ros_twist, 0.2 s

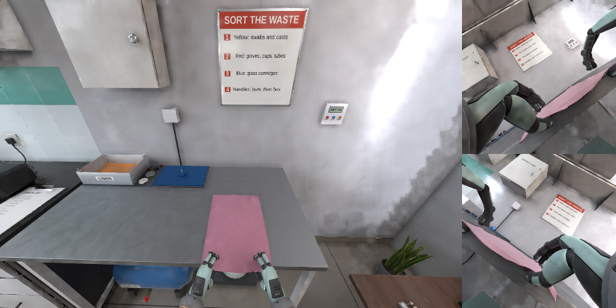R 375 -79 16, 73 31 -61, 63 3 78, 26, tips 13 21 104, 18 58 105, 3 59 105. L 375 62 15, 73 -30 -61, -63 3 -78, 23, tips 13 -20 105, 17 -56 105, 4 -55 105. Base. Head 1 27. Camera 105 2 599, 87 2 -49, 2 -100 0

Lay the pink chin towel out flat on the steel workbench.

right_twist: {linear: {x: 0.000, y: 0.000, z: 0.003}, angular: {x: 0.00, y: 0.00, z: 0.00}}
right_gripper: {position: 0.020}
right_thumb: {thumb_x: 0.000, thumb_y: -0.008, thumb_z: 0.004}
right_index: {index_x: 0.000, index_y: -0.013, index_z: 0.004}
right_middle: {middle_x: 0.000, middle_y: -0.031, middle_z: 0.000}
left_twist: {linear: {x: -0.002, y: 0.000, z: 0.004}, angular: {x: 0.00, y: 0.00, z: 0.00}}
left_gripper: {position: 0.018}
left_thumb: {thumb_x: 0.001, thumb_y: -0.016, thumb_z: 0.000}
left_index: {index_x: 0.000, index_y: 0.008, index_z: 0.001}
left_middle: {middle_x: 0.000, middle_y: 0.000, middle_z: 0.000}
cmd_vel: {linear: {x: 0.000, y: 0.000}, angular: {z: 0.00}}
head: {pan: 0.00, tilt: 0.00}
